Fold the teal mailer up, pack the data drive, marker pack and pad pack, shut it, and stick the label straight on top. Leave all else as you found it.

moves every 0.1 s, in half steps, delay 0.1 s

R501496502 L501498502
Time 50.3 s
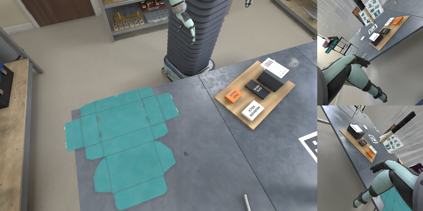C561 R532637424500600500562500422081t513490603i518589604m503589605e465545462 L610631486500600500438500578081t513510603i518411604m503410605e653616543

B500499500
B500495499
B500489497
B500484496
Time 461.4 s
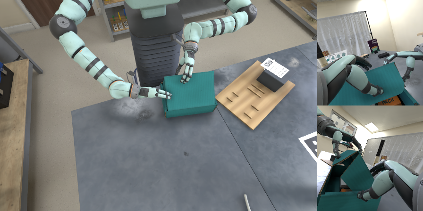C561 R503655350571568520567443452057t513505604i517575606m503574605e411597387 L522642365458576451472541587061t512498604i518425605m504424605e600620438

R500504506i500496500 L500512500492500500500
R500504506 L500514500491500498500t499495500
R500504508 L500516500493500498500
R500504508 L500514500494500500500
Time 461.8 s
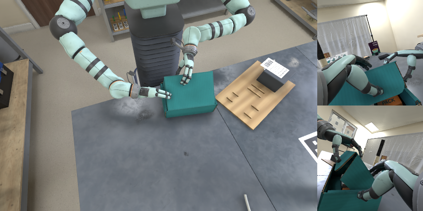C561 R503656350571567520567443452057t513505604i518575605m503574605e411598387 L522646364459574447473546585061t512498604i518425605m504424605e600623440

R500504506i501496500 L502512499494500500500
R502504506i501495500m501499500 L502510499494500500500
Lt499495501
Ri500495500 L500502500496500499500t499494501
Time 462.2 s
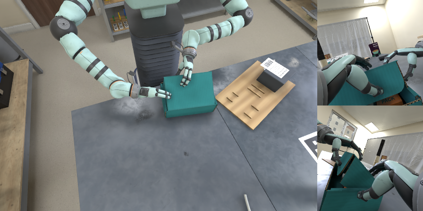C561 R503657351571567520567443452057t513505604i518575605m503575605e410599388 L522649364459572444473549583061t513498604i518425605m504424605e599625442

R499500504
Rm500498501
hold
Ri500495500 Lt499494500
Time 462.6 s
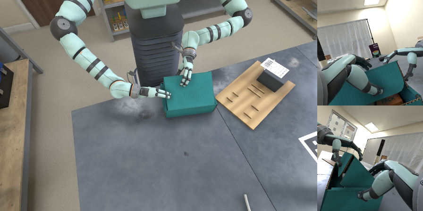C561 R503658351571567520567443452057t513505604i518574605m504575606e410599388 L522649364459571443473551582060t513497605i518425605m504424605e599626442

R501500504
R502502506 L501498502
R500504506m500497500 L499500502499500502500
R500506506 L499504504
R500508508m500497499 L500508506498500501500
R500510508m500496499 L499510504498500499500
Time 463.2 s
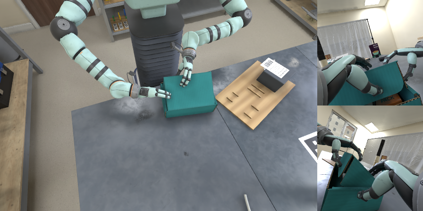C561 R503658352571567520567443452057t513505604i518574605m504575606e410600388 L522650365458570443473551582060t512497605i518425605m504424605e599627443

R500510508 L499508504496500499500t500495500
R500510508 L498508507
R500510508i499494500m499494500 L498508507496500499500
R500510508 L499506504496500499500
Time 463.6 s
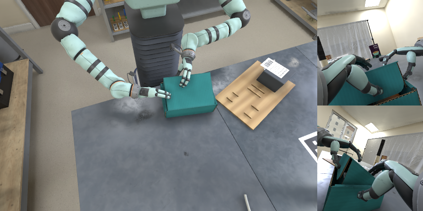C561 R503659352572567520567443452058t513505604i518574605m504576605e410601388 L521653366459570441473552581060t512497604i518425605m504424605e599629444

R502510508m499493500 L501504502496500501500t501494500
R502510506m500492500 L501500502
L501498502498500499500e499498496
R499506504m500491500 Lt501494500
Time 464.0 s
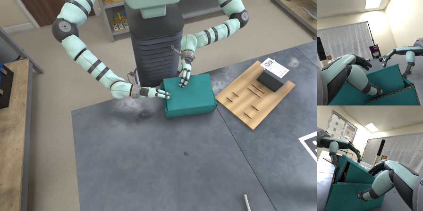C561 R503661353572567519567443452057t513505604i517572605m503576605e410602388 L521654367459568440473554580060t512497604i518425605m504424605e598630446

Ri500497500
Rm500490500
Ri500498500 Lt501493500
Rm500489500 L501496502
Ri500499500 L500494508501498498500
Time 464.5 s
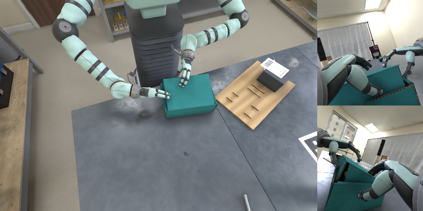C561 R503661353572567519567442453057t513505604i517572605m503576605e410602388 L521654367459568439474555579060t513498604i518425605m504424605e598630445

Ri501499501m500488500 L502490514502496493500t501493501
Ri501500501 L504490515502494491500
Ri500501500 L506492515503494489500t500500501
Ri500502499 L506494515503494489500t499505500
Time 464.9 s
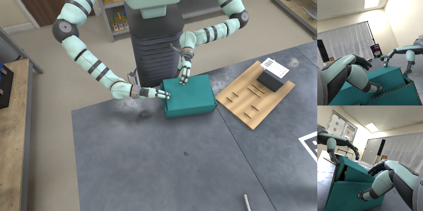C561 R503661353572567520567443453056t513505604i518571606m504575606e410602388 L522653369464571439474555579054t514491605i518425605m504424605e598631446

Rm500489499 L508496512503494489500
Rm500489499 L509498510503494489500e499494496
Ri500501500 L510498508503494489500
L508498508505494488500t500501500
